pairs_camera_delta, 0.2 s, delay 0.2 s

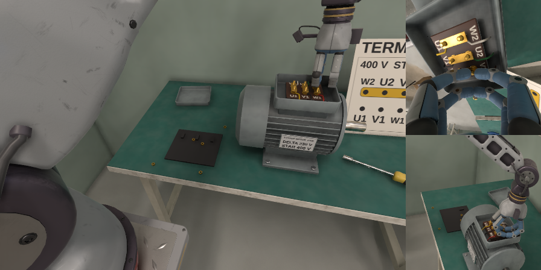R 317 -128 557, 10 86 51, 51 -48 71, 5, tips 18 -11 131, 18 10 130, -18 6 129, -18 -6 130. Base. Camera 535, -7 -73 -68

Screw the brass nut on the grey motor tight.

position x=-4 y=+5 z=-3 rotation rx=+1.5 ry=+12.6 rz=+11.2 grip=-5 thumb thumb_x=+0 thumb_y=+4 thumb_z=-2 index index_x=+0 index_y=-6 index_z=-2 middle middle_x=+0 middle_y=-3 middle_z=-2 ring ring_x=+0 ring_y=+3 ring_z=-2 | base forward=+0 left=+0 turn_left=+0.0
